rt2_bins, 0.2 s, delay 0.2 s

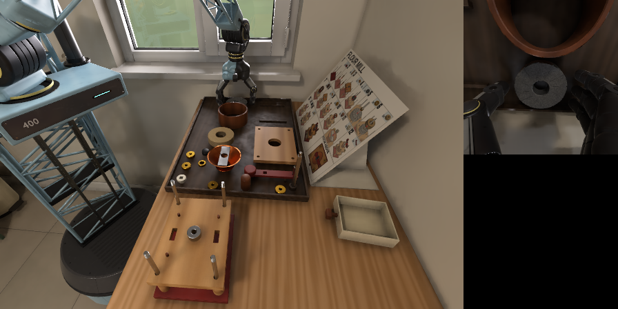R 385 598 890, 0 0 -100, -87 -49 0, 113, tips 0 -70 176, 30 67 178, 0 67 178, -30 67 178. Camera 912 -141 1364, -46 60 -66, 81 59 -3

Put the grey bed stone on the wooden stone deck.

0 128 127 127 128 128 128 64 128 128 128 128 128 128 128 128 128 128 128 128
